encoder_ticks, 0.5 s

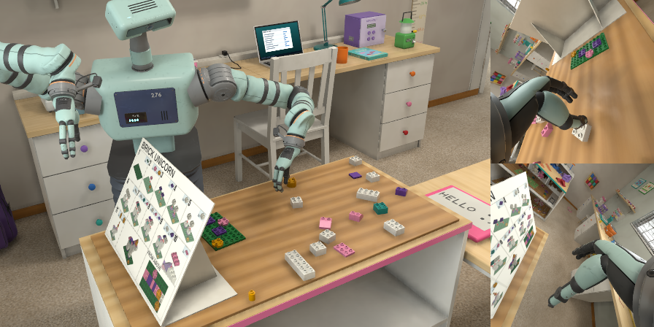R joints 135 74 -96 116 -118 86 -132, 515 -152 332, 3 0 -100, 100 0 3, 81, tips 13 -10 103, 18 89 104, 3 89 105. L joints -19 65 29 127 105 -73 1, 363 387 78, 2 -2 -100, -82 58 -2, 37, tips 13 -16 104, 20 -65 106, 5 -66 105. Torso joints 172. Base. Camera 1622 111 797, -89 12 -45, 15 99 -4
3587,2888,961,3370,703,3024,546,81,13,-10,103,18,89,104,3,89,105,1835,2788,2376,3496,3238,1214,2064,37,13,-16,104,20,-65,106,5,-66,105,172,0,0,2048

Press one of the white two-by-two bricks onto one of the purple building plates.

3585,2886,960,3369,701,3023,547,81,13,-10,103,18,89,104,3,89,105,1718,2705,2540,3376,3242,1206,2048,41,13,-13,105,20,-66,105,5,-66,106,172,0,0,2048
